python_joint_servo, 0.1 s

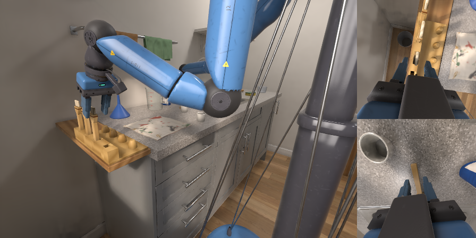R joints 10 41 43 0 -84 -109, 647 -313 949, 0 1 -100, 99 17 0, 35. L joints 32 -5 127 13 -99 -27, 424 374 1059, 43 1 -90, 1 -100 0, 45. Torso joints 829. Base. Camera -110 573 1199, 64 -70 -31, -74 -68 1
right.servo_j([0.172, 0.711, 0.755, 0.005, -1.471, -1.911])
right.gripper.move(0.035)
left.servo_j([0.562, -0.092, 2.209, 0.224, -1.729, -0.473])
left.gripper.move(0.045)
torso.move(0.829)
base.move(0.000, 0.000, 0.000)

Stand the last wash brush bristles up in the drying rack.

right.servo_j([0.173, 0.731, 0.671, 0.004, -1.404, -1.912])
left.servo_j([0.577, -0.086, 2.285, 0.234, -1.815, -0.467])
